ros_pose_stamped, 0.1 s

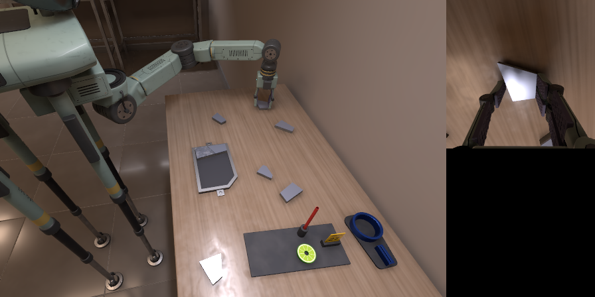R 828 -123 24, 0 0 -100, 81 -59 0, 51. Base. Camera 181 -772 650, 38 57 -72, 84 -54 2
pose: {position: {x: 0.8279, y: -0.1232, z: 0.0239}, orientation: {x: 0.891, y: 0.455, z: -0.001, w: 0.002}}
gripper: {position: 0.0507}
base: {forward: 0.0000, left: 0.0000, turn_left: 0.000}

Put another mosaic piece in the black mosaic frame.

pose: {position: {x: 0.8279, y: -0.1232, z: 0.0264}, orientation: {x: 0.891, y: 0.455, z: 0.000, w: 0.002}}
gripper: {position: 0.0477}
base: {forward: 0.0000, left: -0.0002, turn_left: 0.000}
